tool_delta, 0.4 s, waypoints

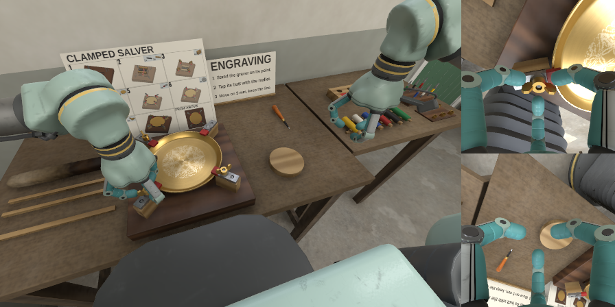R 303 325 357, 0 100 0, -94 0 -35, 36, tips 0 -26 132, 23 13 133, -22 13 132. L -194 390 222, 0 100 0, 15 0 99, 37, tips 0 27 132, 22 -13 132, -22 -13 132. Base. Head -17 49. Camera 1288, 0 75 66, 100 0 0

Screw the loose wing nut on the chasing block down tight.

R500500500500500500501t500500500i500500500m500500500 L500499500500500500493t500494500i498502500m503502501 B500500500 E501500
